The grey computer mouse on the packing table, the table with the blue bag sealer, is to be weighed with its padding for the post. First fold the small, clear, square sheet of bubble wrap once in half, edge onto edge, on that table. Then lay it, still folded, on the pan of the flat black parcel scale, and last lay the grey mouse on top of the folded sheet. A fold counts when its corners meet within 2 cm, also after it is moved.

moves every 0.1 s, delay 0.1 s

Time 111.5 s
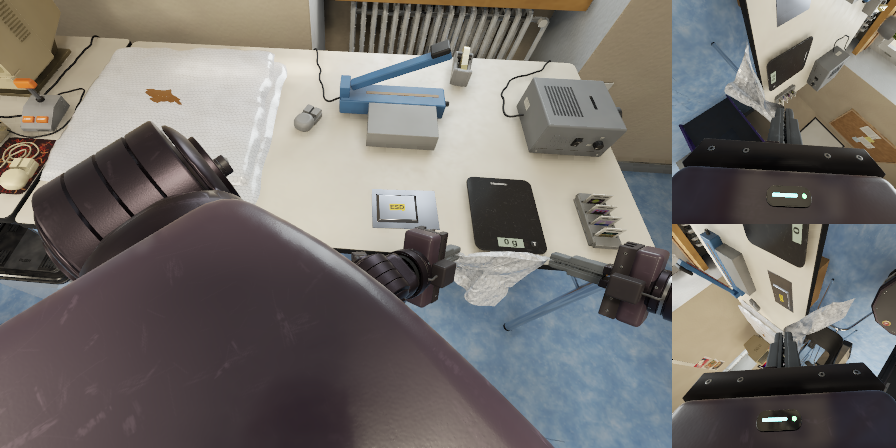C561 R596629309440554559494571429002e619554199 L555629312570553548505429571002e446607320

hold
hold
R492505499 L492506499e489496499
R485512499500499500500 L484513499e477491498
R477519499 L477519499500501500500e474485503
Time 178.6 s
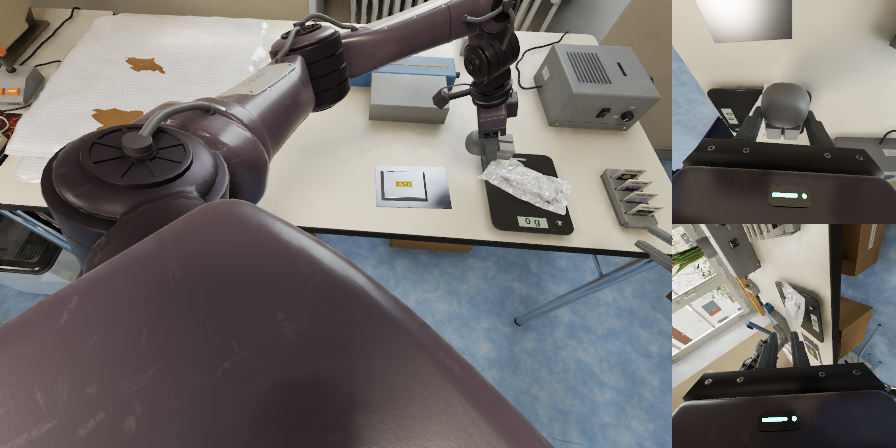C561 R633622316471538588472585455018e617562191 L588632374537593493519500598059e493568348

L528499484500510500500
L516499490500505500500
L510499493500504500500
L510499493500504500500e524486484
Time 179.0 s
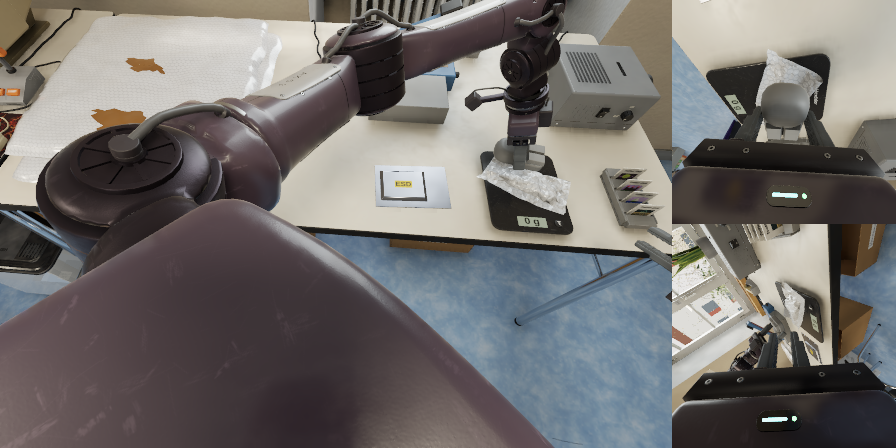C561 R633622316471538588472585455018e617562191 L601633368535593487533500594059e513562340

L510498493501504499500e525487483
L510500491500504500500e528487475
L509502489499504500500e532487471
L508504495501503500500e529496469
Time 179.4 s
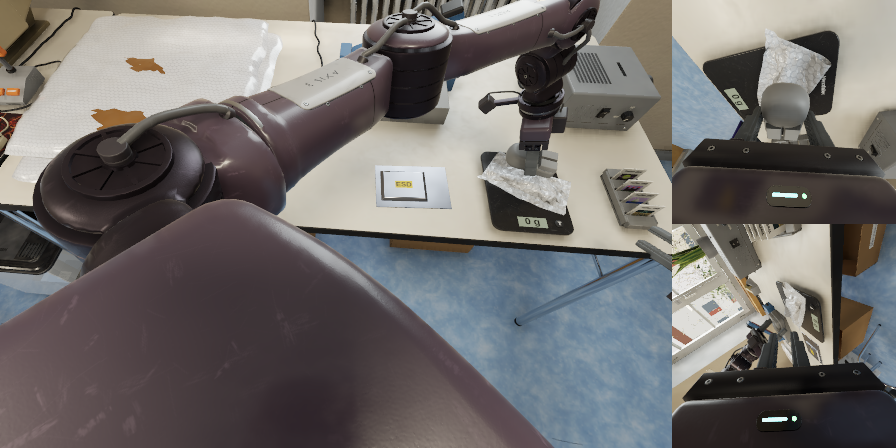C561 R633622316471538588472584454018e617562191 L607633365534593485539500592059e524556331

L508508496502502499500e517503479
L505517494501503499500e506510490
L502520494499503500500e504512493
L499517495e502511495
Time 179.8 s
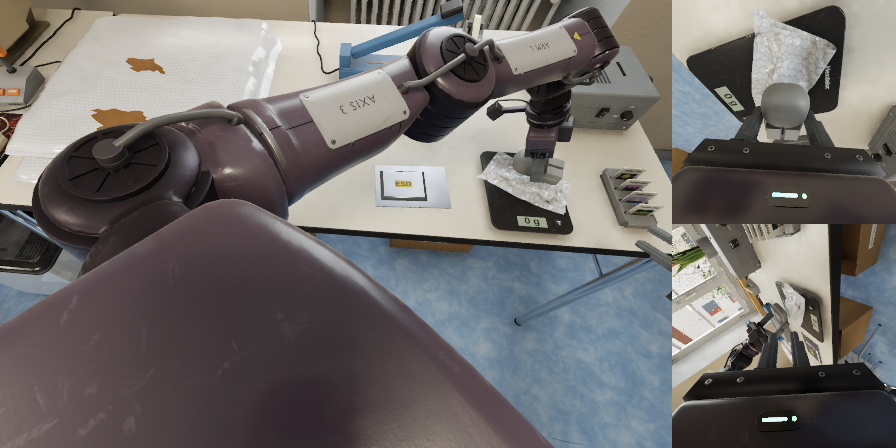C561 R633622316471538588472585455018e617562191 L611640364534593484543499590059e529559325

L497512497e500508499
L496509498e499507500
L495508498e499506500
L496506498e499504500
